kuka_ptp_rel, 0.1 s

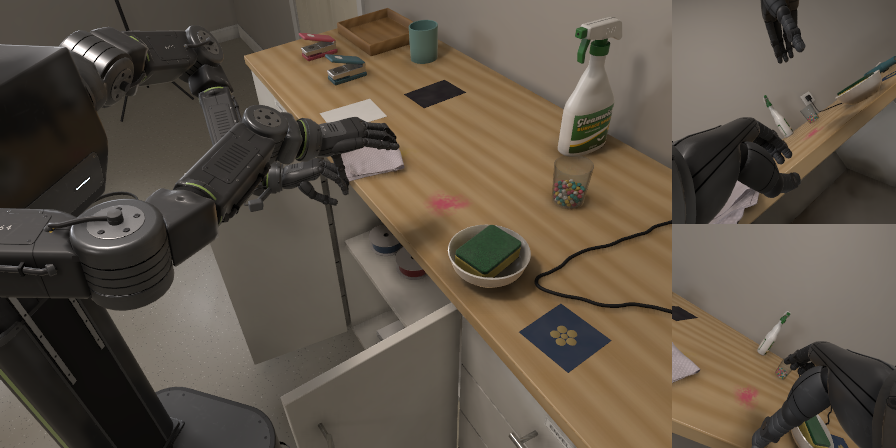R joints 81 -13 -95 79 -159 51 -95, 481 312 1048, 26 40 -88, 72 52 45, 81, tips 13 -10 103, 18 89 104, 3 90 105, -11 90 102, -24 88 86. L joints -28 73 -28 128 129 71 -55, 391 374 904, 66 17 -73, -64 -38 -66, 20, tips 13 -23 104, 18 -55 105, 3 -56 105, -10 -56 102, -23 -58 92. Torso joints 774. Camera 773 -417 1562, -35 69 -64, 93 35 -13

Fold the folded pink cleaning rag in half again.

L: PTP_REL {A1 -2.38, A2 -5.09, A3 3.71, A4 -1.68, A5 -4.58, A6 -0.78, A7 -0.84}
